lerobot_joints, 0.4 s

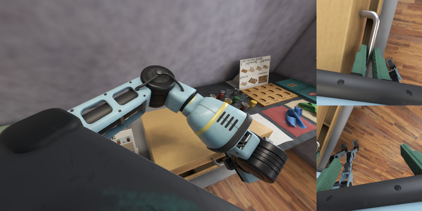R joints -14 127 26 94 124 -87 19, 410 -434 1237, 0 0 -100, 0 -100 0, 110. L joints 101 -11 -105 95 69 -77 64, 355 -151 997, 38 -8 -92, -69 -68 -23, 12. Torso joints 517. Base. Head 26 43. Camera 89 37 1446, 66 32 -68, 43 -90 0
{"right_j1.pos": -14.4, "right_j2.pos": 127.3, "right_j3.pos": 26.1, "right_j4.pos": 93.8, "right_j5.pos": 124.1, "right_j6.pos": -87.1, "right_j7.pos": 18.5, "right_grip.pos": 100, "left_j1.pos": 101.4, "left_j2.pos": -11.4, "left_j3.pos": -104.8, "left_j4.pos": 95.0, "left_j5.pos": 68.8, "left_j6.pos": -77.0, "left_j7.pos": 63.9, "left_grip.pos": 11, "t1.pos": 516.5, "forward.pos": 0.0, "left.pos": 0.0, "turn_left.pos": 0.0, "pan.pos": 25.7, "tilt.pos": 43.1}

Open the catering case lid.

{"right_j1.pos": -14.5, "right_j2.pos": 127.2, "right_j3.pos": 25.9, "right_j4.pos": 94.0, "right_j5.pos": 124.0, "right_j6.pos": -87.0, "right_j7.pos": 18.5, "right_grip.pos": 100, "left_j1.pos": 106.8, "left_j2.pos": -8.2, "left_j3.pos": -100.7, "left_j4.pos": 98.4, "left_j5.pos": 72.1, "left_j6.pos": -78.7, "left_j7.pos": 61.5, "left_grip.pos": 0, "t1.pos": 517.1, "forward.pos": 0.0, "left.pos": 0.0, "turn_left.pos": 0.0, "pan.pos": 25.7, "tilt.pos": 43.1}
